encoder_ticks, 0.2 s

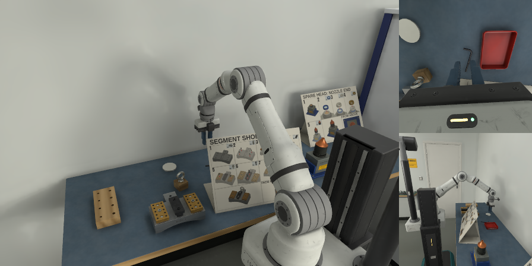R joints 97 48 75 0 57 -6, -24 -647 144, 0 0 -100, -100 3 0, 19. Torso joints 588. Base. Camera 543 343 806, -41 -78 -47, -88 47 0
3156,2592,2905,2048,2692,1985,19,588,0,0,2048

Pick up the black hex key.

3156,2598,2909,2048,2682,1883,19,588,0,0,2048
